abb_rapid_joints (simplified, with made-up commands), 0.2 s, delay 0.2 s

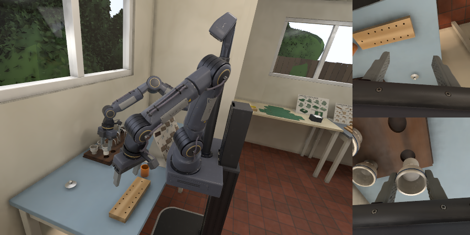R joints -19 69 12 65 -30 54 -33, 559 80 102, 4 13 -99, -97 25 0, 45. L joints 36 -12 -17 119 -1 53 -82, 239 440 265, 23 -11 -97, 43 90 0, 71. Torso joints 597. Base. Camera -5 917 721, 17 -91 -37, -97 -23 11
T_ROB_R: MoveAbsJ [-19.2,69.1,12.2,64.8,-29.8,53.6,-32.5], v10, fine, tool0;
T_ROB_R: g_MoveTo 45.2;
T_ROB_L: MoveAbsJ [36.3,-12.0,-17.4,119.5,-0.6,53.1,-81.5], v10, fine, tool0;
T_ROB_L: g_MoveTo 71.4;
Set_torso [596.6];
Set_base [0.0,0.0,0.0];

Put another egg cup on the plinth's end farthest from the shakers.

T_ROB_R: MoveAbsJ [-18.6,71.0,11.7,64.2,-30.3,51.8,-32.8], v40, fine, tool0;
T_ROB_R: g_MoveTo 40.8;
T_ROB_L: MoveAbsJ [36.3,-11.9,-17.5,119.4,-0.6,53.2,-81.6], v10, fine, tool0;
